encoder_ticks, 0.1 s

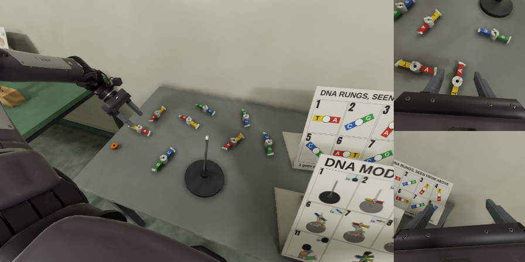R joints 34 108 -42 65 6 58 -102, 509 -667 377, 91 36 -20, 41 -80 43, 110. L joints -33 120 -10 76 -19 70 -140, 458 491 82, 11 -62 -78, -98 -17 0, 62. Torso joints 609. Base. Head 26 47. Camera 125 34 540, 61 30 -73, 44 -90 0
2432,3282,1567,2788,2113,2712,882,110,1670,3410,1936,2909,1828,2846,460,62,609,0,0,2048,2345,2583

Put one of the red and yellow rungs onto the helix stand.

2434,3282,1565,2788,2114,2712,882,110,1577,3426,1973,2847,1880,2917,429,62,609,0,0,2048,2344,2582
